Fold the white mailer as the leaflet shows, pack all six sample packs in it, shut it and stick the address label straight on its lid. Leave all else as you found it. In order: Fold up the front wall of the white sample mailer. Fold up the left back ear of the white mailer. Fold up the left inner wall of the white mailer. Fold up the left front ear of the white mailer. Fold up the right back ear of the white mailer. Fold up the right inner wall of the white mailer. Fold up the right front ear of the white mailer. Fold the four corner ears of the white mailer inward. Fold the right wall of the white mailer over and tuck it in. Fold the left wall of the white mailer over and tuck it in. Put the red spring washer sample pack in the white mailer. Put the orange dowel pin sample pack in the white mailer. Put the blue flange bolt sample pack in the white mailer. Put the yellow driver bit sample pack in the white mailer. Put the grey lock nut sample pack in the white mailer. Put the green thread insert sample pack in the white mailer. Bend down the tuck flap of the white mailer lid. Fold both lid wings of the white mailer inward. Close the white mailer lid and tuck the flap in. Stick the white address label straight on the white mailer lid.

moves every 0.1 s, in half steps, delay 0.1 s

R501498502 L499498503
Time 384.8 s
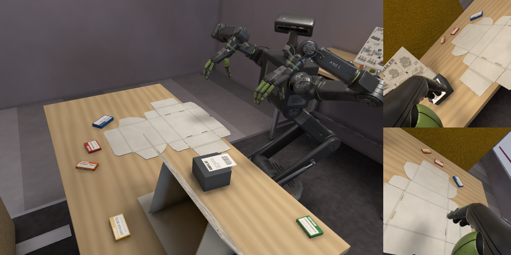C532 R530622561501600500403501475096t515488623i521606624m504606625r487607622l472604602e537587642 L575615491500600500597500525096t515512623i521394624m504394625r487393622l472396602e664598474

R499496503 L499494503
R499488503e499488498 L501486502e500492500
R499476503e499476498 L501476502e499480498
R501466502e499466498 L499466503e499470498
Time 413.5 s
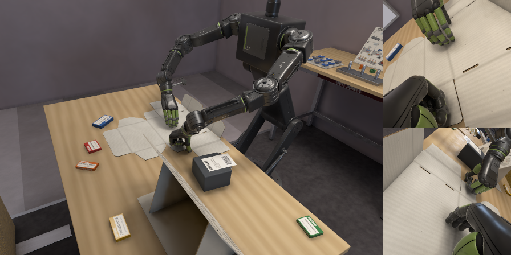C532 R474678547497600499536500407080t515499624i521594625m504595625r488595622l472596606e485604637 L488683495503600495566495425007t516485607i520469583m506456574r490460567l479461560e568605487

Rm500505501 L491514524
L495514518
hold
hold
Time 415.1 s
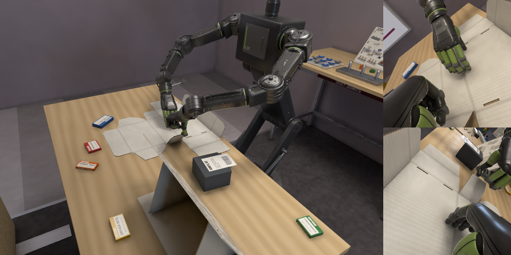C532 R474678547499600499535499406082t516497624i520592626m503595625r488595622l472596606e485605636 L483664504491599509565512425008t515485607i520469583m506456574r490460567l479461560e572601481

L482494537525500521500
Ri501498500 L479504536525500521500
L474514534524500518500
L465518534520500515500
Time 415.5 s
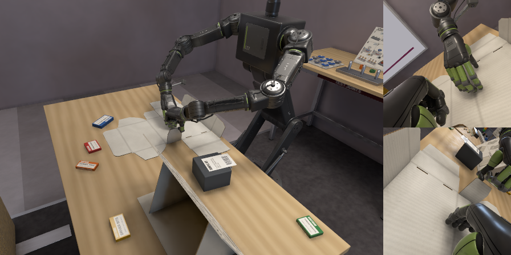C532 R474678547499600499535499406082t515497624i520592626m503595625r488595622l472596606e485605636 L478663512477594526561535429007t516485607i520469583m506456574r490460566l479461560e573609485

Rt500509501i501499500 L459524541508500507500
Rt500508501 L461538549497500499500
Rt500507501i501500500m500499500 L464550547486500489500
Rt499506501 L471558537481500482500
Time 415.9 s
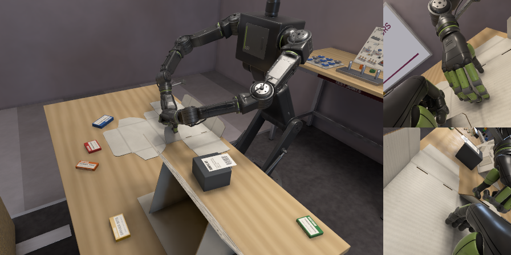C532 R474678547499600499535499406082t516496624i521592626m504595625r488595622l472596606e485605636 L470671521478594526561534429007t516485607i520469583m506456574r490460567l479461560e564612495

Rt499505501i500501500 L481538522485498487500
hold
Rt499504501 L499500498498500501500
hold
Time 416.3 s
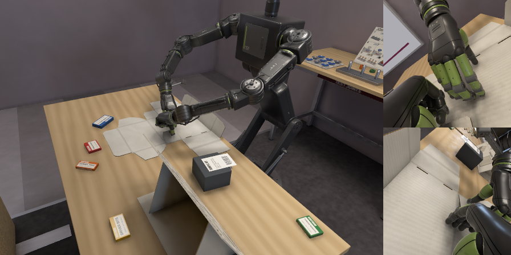C532 R474678547499600499535500406082t516497624i520592626m503595625r488595622l472596606e485604636 L468676524483597520563526427007t516484607i520469583m506456574r490460566l479461560e560612500

hold
L504454498497502497500e510470465
L515414493493506494500e520446438
Rt499505501 L537412479490508493500
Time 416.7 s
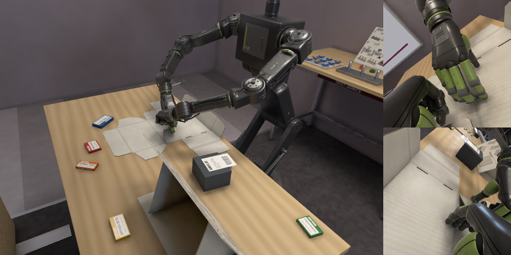C532 R474678547499600499535500406082t516496624i520592626m503595625r488595622l472596606e485605636 L470667523485597517562523425007t516484607i520469583m506456574r490460567l479461560e561606493

L559438465490508492500
L572466452491508491500
Rt499506501i501500500 L583486445492508493500
Rt500507501 L585498441492508493500e568480451
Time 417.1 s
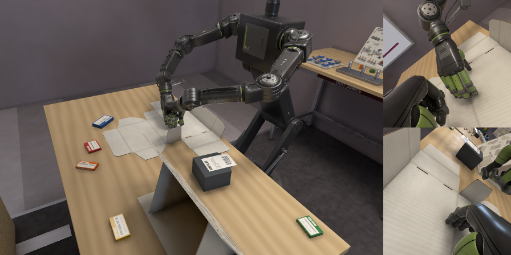C532 R474678547499600499535500406082t516496624i520592626m503595625r488595622l472596606e485605636 L485658512491599510559514420007t516484607i520469583m506456574r490460567l479461560e574599480

L585498441492508493500e566478457
L584496442492508493500e567480463
L586498443492508493500e566482467
Rt499506501 L583504445490508493500
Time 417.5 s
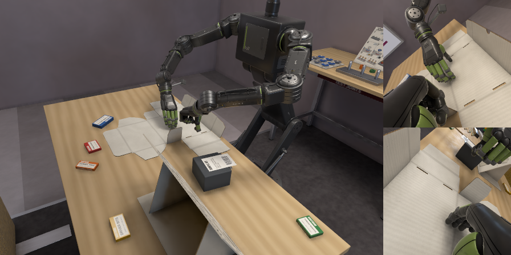C532 R474678547499600499535500406082t516496624i521592625m504595625r488595622l472596606e485605636 L504658499496600505555506416007t516484607i520469583m506456574r490460566l479461560e589594471

L581514446490508492500
Rt499505501 L572538450491508491500
Ri500501500 L560558457492508493500
L545558468493506494500
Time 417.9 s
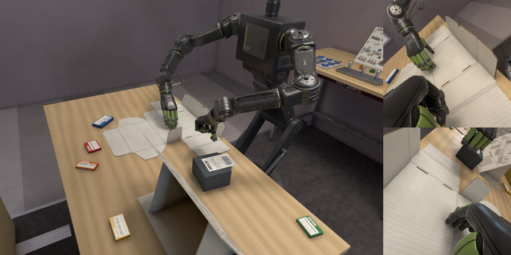C532 R474678546499600499535500406082t516496624i520592625m503594625r488595622l472596606e485605636 L518664488500600499550499414007t516484607i520469583m506456574r490460567l479461560e598594468

L529540478494504496500
Rt500506501 L513520490
Ri501500501
Rt500507501
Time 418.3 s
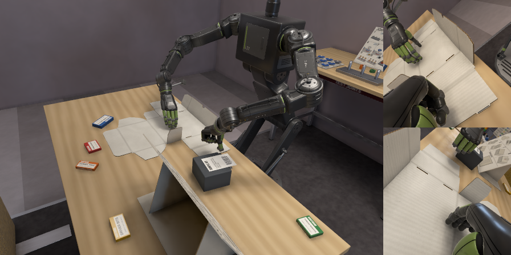C532 R474678546499600499535500406082t515496624i520592626m503594625r488595622l472596606e485605636 L524672484502600496548495412007t516484607i520469583m506456574r490460567l479461560e601597469

Ri501500500
Rt500511501i501498500m501498501 L497502503
Rt500512501i500497500 L497518503499498498500
Rt500511501 L497534503e489510505
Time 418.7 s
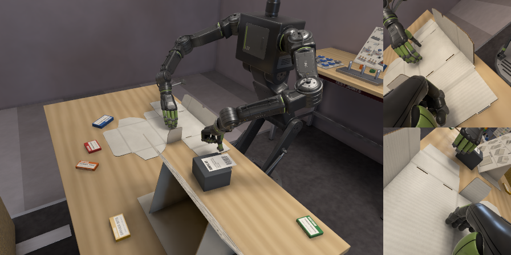C532 R474678547499600499535500406081t516497624i521592626m504594625r488595622l472596606e485605636 L524672484502600495548495413007t516484607i520469583m506456574r490460566l479461560e601597469

Rt500509501i500498500 L499540503e487512506
Rt500508501i500499500m500499500 L498536501
Rt499506501 L499532503
Ri501500500 L497526503
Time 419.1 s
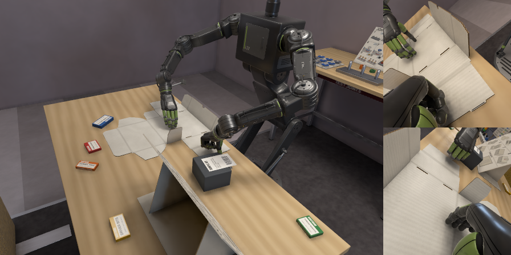C532 R474678547499600499535500406082t516496624i520592625m504594625r488595622l472596606e485605636 L524681485503600495549495413007t516484607i520469583m506456574r490460567l479461560e599601470

Rt500505501i501501500m500500501 L493516510
L489508518
Rt500504501 L483508530
L483508534
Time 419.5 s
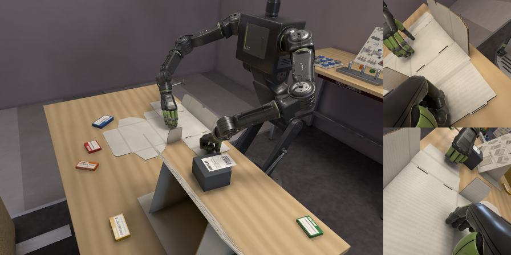C532 R474678547499600499535500406082t515496624i521593625m503594625r488595622l472596606e485605636 L522683487503600495549494413007t516485607i520469583m506456574r490460566l479461560e597602471

Ri500501500 L489508525
L493508519
hold
hold
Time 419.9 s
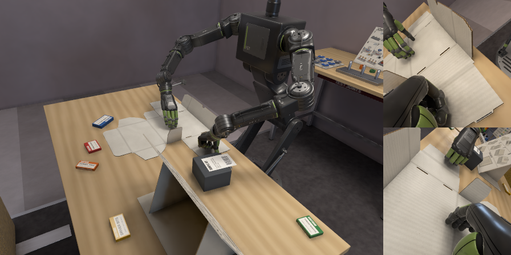C532 R474678546499600499535499406082t515496624i521592625m503593625r488595622l472596606e485605636 L521683488503600494549493413010t517488608i520469583m506456574r490460567l479461560e596602471

R503536512 L496500515
R504536509 L497488512
L495476513
L491464515
L489460520
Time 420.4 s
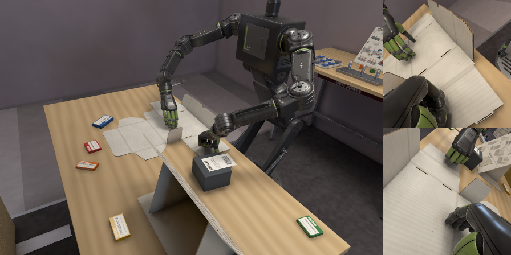C532 R474678546499600499535499406082t516495624i521592626m504592625r488595622l472596606e485605636 L521680489503600494549494413011t516489609i520469583m506456574r490460567l479461560e597600470

L487458526
L485460531505500502500e498482495
L481460535511500504500
L480464538517500508500
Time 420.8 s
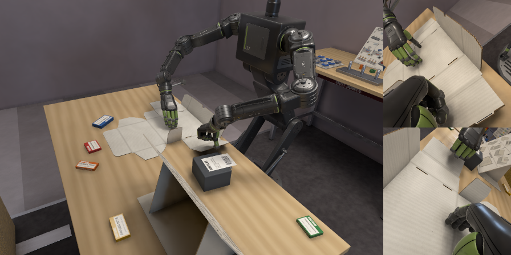C532 R474678546499600499535499406082t516495624i521591626m504592625r488595622l472596606e485605636 L519671492502600496549496413012t516490609i520469583m506456574r490460566l479461560e598596469

L479468540523502512500
L480476542528502514500
L480482542529502515500
L479496540532500516500
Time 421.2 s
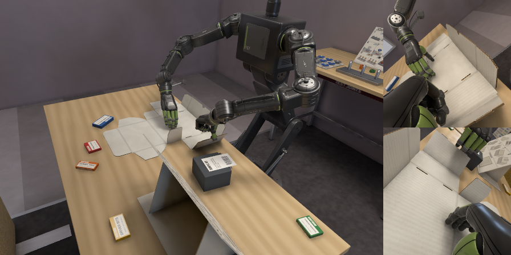C532 R474678546499600499535499406082t515495624i521592626m503592625r488595622l472596606e485605635 L516663498493599512549513414009t516487608i520469583m506456574r490460566l479461560e599598469

L478506539532500516500
L476516539528500514500
L473528541523502512500
Rt500506501 L471542546511500506500e474532521
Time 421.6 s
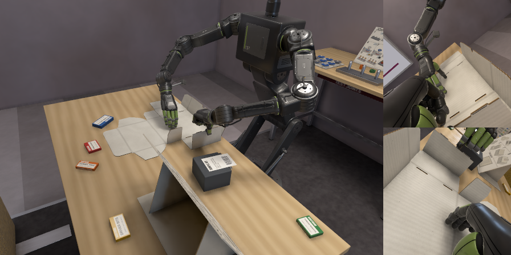C532 R474678546499600499535499406082t515495624i521592626m503593625r488595622l472596606e485605635 L510661508483594531546535419002t516480606i520469583m506456574r490460566l479461560e598606473

Ri500501500 L469542552499500498500
L470548549485500491500
L475552542479500488500
Rt499506501 L486534526483500492500
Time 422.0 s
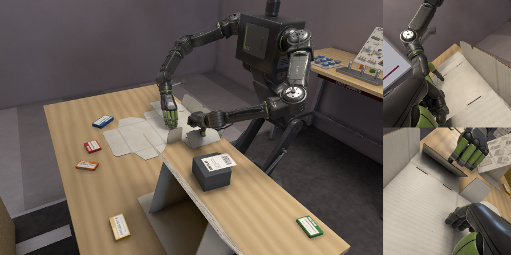C532 R474678546499600499535499406082t516495624i521592626m504592625r488595622l472596606e485605635 L505671516484594529546533418007t516485607i520469583m506456574r490460566l479461560e591609476

L495512509
hold
hold
hold
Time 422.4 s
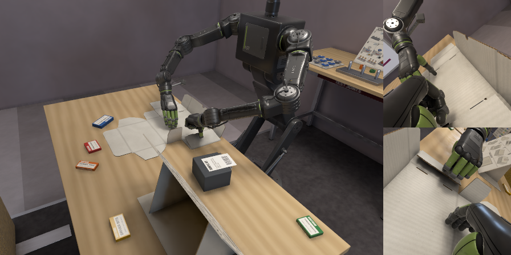C532 R474678546499600499535499406082t516495624i521592626m504592625r488595622l472596606e485605635 L504675519487597522547525416007t516484607i520469583m506456574r490460567l479461560e588609477

hold
L498502501
L498504501
hold
hold
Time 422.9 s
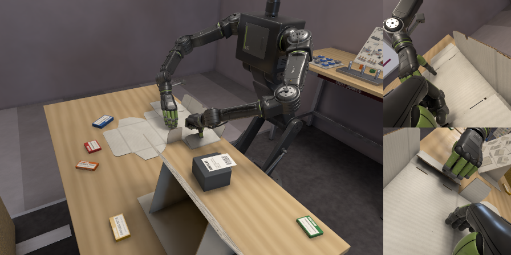C532 R474678546499600499535499406082t516495624i521592626m504592625r488595622l472596606e485605635 L504675519487597522547525416006t516484607i520469583m506456574r490460566l479461560e588609477

hold
L505468498498480496500
L511438495498460495500e547444459
Ri500502500 L516426497498452496500e550426455
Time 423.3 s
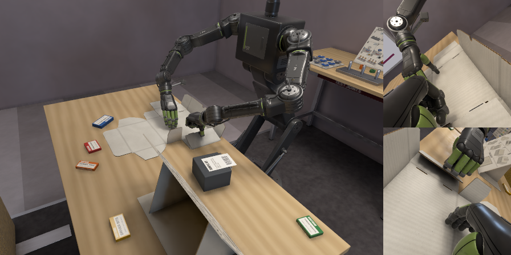C532 R474678546500600499535499406082t516495624i521592626m504592625r488595622l472596606e485605635 L505671518487597519556523421007t516484607i520469583m506456574r490460566l479461560e590607475

Rt499505501 L522436501499452498500
L528454503499458498500
Rt499506501 L532474507501466497500e530454484
Rt499507501i500501500 L535486510500470496500e542492492
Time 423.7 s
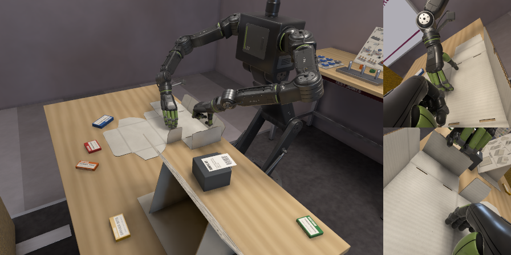C532 R474678546500600499535499406082t516495624i521592626m504592625r488595622l472596606e485605635 L511659518483598512581521445007t516484607i520469583m506456574r490460566l479461560e601589467

L543494513500468496500e556524498
L551502512498466496500e569546506
L557504509498462496500
L564506510496458495500
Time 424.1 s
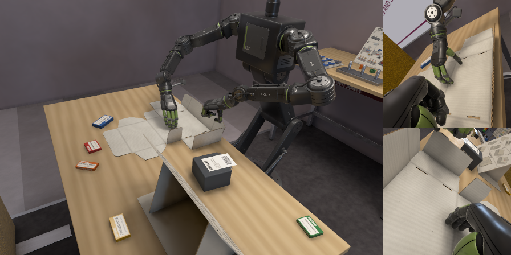C532 R474678546499600499535499406082t516495624i521592626m504592625r488595622l472596606e485605635 L523658520483598508592519467007t516484607i520469583m506456574r490460567l479461560e615596467

L565504512496456495500
L556502512497460497500
L539502509499472498500
Rt500506501 L518502505499486498500
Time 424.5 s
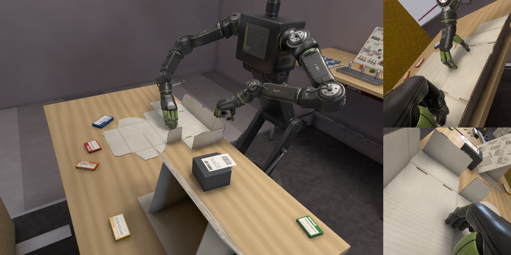C532 R474678546499600499535499406082t515495624i521592626m503592625r488595622l472596606e485605635 L535659522483599501598517494007t516484607i520469583m506456574r490460567l479461560e625602470

hold
hold
hold
L498500501
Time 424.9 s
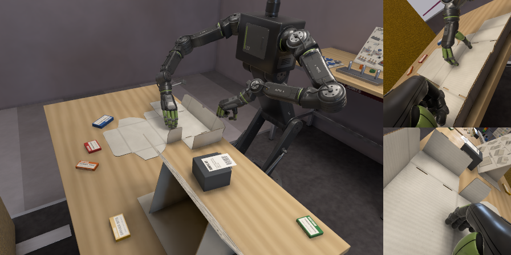C532 R474678546499600499535499406082t516495624i521592626m503592625r488595622l472596606e485605635 L536659522483599500598517495007t516484607i520469583m506456574r490460566l479461560e625602470

hold
L496516500
L491540500500498500500
L489554501
L488554499
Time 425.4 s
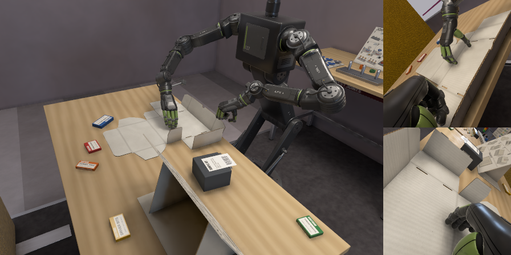C532 R474678546499600499535499406082t516495624i521592626m503592625r488595622l472596606e485605635 L535664522483599500598517496007t516484607i520469583m506456574r490460566l479461560e624606472

L474530490500502504500
L455504474499506512500
L437498463501510511500i500495510e474488492
Rt500506501 L426500463502514504500i500495511e455482488
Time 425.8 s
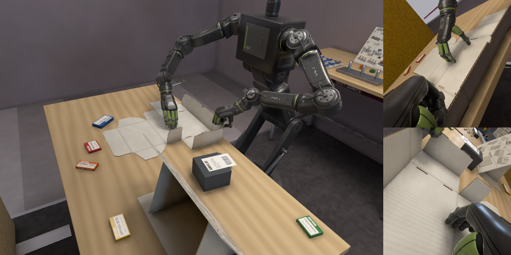C532 R474678546499600499535499406082t515495624i520592626m503593625r488595622l472596606e485605635 L528667520477597501597523493006t516484607i519471577m506456574r490460566l479461560e621607472

L424502478500518500500i500495511e440484490
L429502499500522500500i500494511
L438492517501524502500i500499502
Ri500502500 L449488532501524502500i500501497
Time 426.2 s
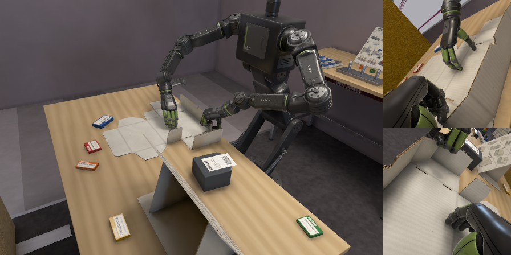C532 R474678546499600499535499406082t516495624i521592626m503592625r488595622l472596606e485605635 L514667517477597505595523479009t516485607i519466589m506456574r490460566l478461560e608603470

Rt499506501 L457486546500522500500i500503494
L466486555500518500500i500502495
L478490563500516500500
L489496567500514500500
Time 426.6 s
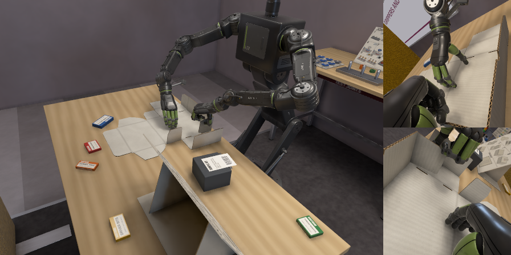C532 R474678546500600499535499406082t516495624i521592626m503592625r488595622l472596606e485605635 L506665528478597509590524464008t516485607i519468583m506456574r490460567l479461560e597602472

L499502564500510500500
Ri500501500 L508508560
L518514558
L525520555e499538518
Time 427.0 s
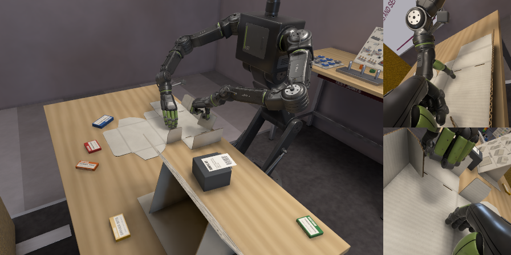C532 R474678546500600499535499406082t516495624i521592626m503592625r488595622l472596606e485605635 L507666541478597510588524459007t516485607i519468583m506456574r490460567l479461560e593609475

L519516537e500524513
L507508516e501512506
Le501504502
hold
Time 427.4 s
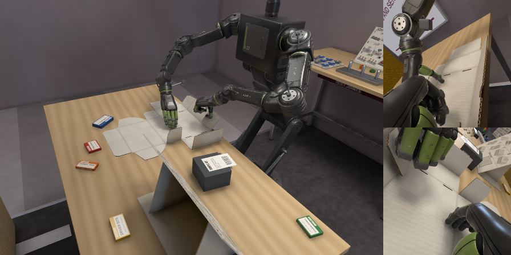C532 R474678546500600499535499406082t515495624i521592626m503592625r488595622l472596606e485605635 L510668548478597510588524459007t516485607i519468583m506456574r490460567l479461560e593612477

hold
hold
hold
L497500499
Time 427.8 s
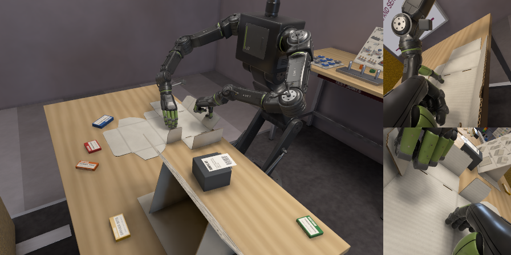C532 R474678546500600499535499406082t516495624i521592626m503592625r488595622l472596606e485605635 L510668548478597510588524459007t516485607i519468583m506456574r490460567l478461560e593612477

hold
hold
R506492513 L496460495495514494500
R502450514t500505501i500502500m501502501r500501500e487468524 L490424492492528488500
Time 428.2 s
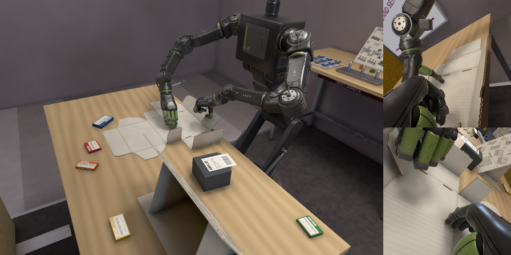C532 R475678547500600500535500406080t515498624i521593626m503594625r488595622l472596606e485604636 L510665547480598509587522455007t516485607i519468583m506456574r490460567l479461560e591608476

R482418515t500499500i500504500m501504500r500503500l500502499e483454525 L477418484491534484500
R468418526500500500500t500494500i500507500m500506500r500505500l500504498 L470432478489534485500
R449438537503502501500r500505500 L456446465490532487500e446418507
R431462542504504500500m500503500r500503500 L443466456490530487500e453462517
